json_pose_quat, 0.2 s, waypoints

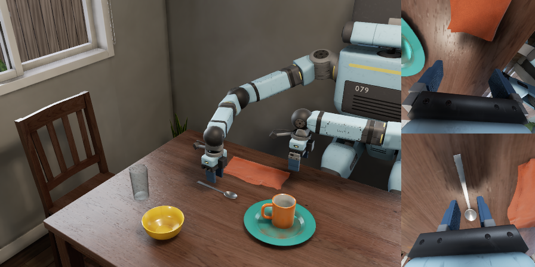R 748 -401 59, 0 0 -100, -100 3 0, 36. L 557 -150 115, 0 0 -100, -99 -11 0, 94. Camera 1816 352 939, -70 -53 -47, -59 81 -3
{"right": {"position": [0.748, -0.401, 0.059], "rotation": [0.002, 0.695, -0.719, -0.001], "gripper": 0.036}, "left": {"position": [0.557, -0.150, 0.115], "rotation": [0.002, 0.744, -0.668, 0.000], "gripper": 0.094}}

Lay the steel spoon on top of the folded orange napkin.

{"right": {"position": [0.752, -0.398, 0.049], "rotation": [0.001, 0.698, -0.716, -0.003], "gripper": 0.030}, "left": {"position": [0.556, -0.149, 0.115]}}
